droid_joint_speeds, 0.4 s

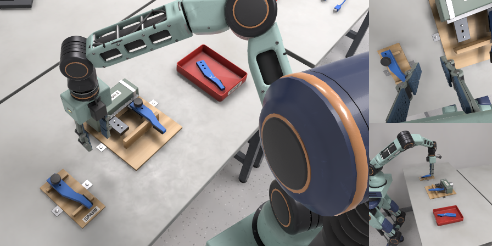R joints 15 51 66 96 -50 68 -129, 482 243 981, 0 -1 -100, 23 -97 0, 46. Torso joints 386. Base. Camera -110 398 1845, 48 -35 -81, -53 -84 5

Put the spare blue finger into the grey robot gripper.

[-0.55, 0.12, -0.07, -0.28, -0.03, 0.09, 0.15, 0.67, -0.002, 0.000, 0.000, 0.000]
